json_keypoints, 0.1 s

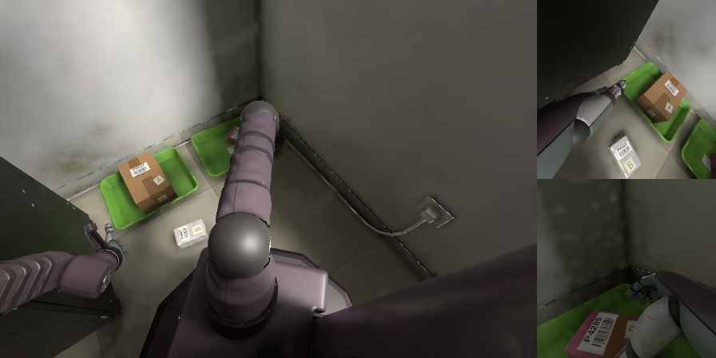R 254 -874 79, 63 -31 -71, -29 -94 16, 114, tips 16 -23 138, 21 108 141, 4 108 141, -13 109 136, -28 110 119. L 410 -271 291, -27 -79 -54, -81 -12 58, 32, tips 61 -118 83, 27 -159 110, 4 -171 116, -18 -161 111, -41 -134 99. Camera -16 -70 1034, 10 -51 -86, -98 -19 0
{"right": {"points": [178.9, -836.5, 164.7, 273.8, -811.0, 68.5, 234.2, -937.5, 89.6], "thumb": [15.5, -23.0, 138.0], "index": [21.0, 107.6, 140.7], "middle": [3.9, 107.7, 140.6], "ring": [-12.9, 108.7, 135.5], "little": [-28.0, 109.8, 118.7]}, "left": {"points": [443.0, -175.7, 356.4, 389.4, -273.9, 306.0, 431.1, -267.8, 276.1], "thumb": [61.4, -118.4, 82.8], "index": [26.8, -159.4, 109.8], "middle": [4.0, -170.7, 116.4], "ring": [-18.0, -161.4, 110.7], "little": [-40.7, -134.1, 99.1]}}

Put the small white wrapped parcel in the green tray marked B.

{"right": {"points": [160.6, -816.1, 211.2, 253.8, -779.8, 116.9, 226.4, -909.9, 135.2], "thumb": [15.4, -22.9, 138.2], "index": [21.0, 108.2, 140.7], "middle": [3.9, 108.2, 140.6], "ring": [-12.9, 109.4, 135.6]}, "left": {"points": [443.0, -175.6, 356.7, 389.6, -273.8, 306.0, 431.0, -267.6, 276.5], "thumb": [60.9, -117.8, 83.6], "index": [26.8, -158.8, 110.4], "middle": [4.8, -171.1, 116.2], "ring": [-18.1, -160.9, 111.5], "little": [-41.4, -137.4, 94.3]}}
